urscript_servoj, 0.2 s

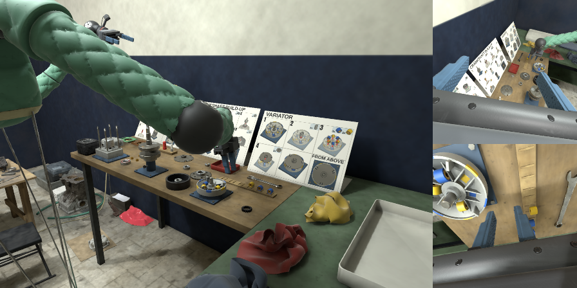R joints 34 54 -54 100 -132 90 -54, 696 -432 91, 1 -22 -98, 100 5 0, 30. L joints 31 40 2 112 -79 78 -41, 745 322 600, 35 -89 -30, -94 -33 -13, 110. Torso joints 883. Base. Camera -143 -1101 534, 71 63 -30, 66 -75 -1
servoj([0.5887, 0.9479, -0.9398, 1.7516, -2.3030, 1.5672, -0.9424]) # right
rq_move(186) # right
servoj([0.5370, 0.7027, 0.0281, 1.9472, -1.3859, 1.3632, -0.7072]) # left
rq_move(0) # left
set_torso([0.883])
set_base([0.000, 0.000, 0.0000])

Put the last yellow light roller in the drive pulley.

servoj([0.6446, 0.9072, -0.9783, 1.6419, -2.3763, 1.5829, -0.9925]) # right
servoj([0.5355, 0.7035, 0.0300, 1.9498, -1.3850, 1.3629, -0.7063]) # left
set_base([0.000, 0.000, 0.0004])
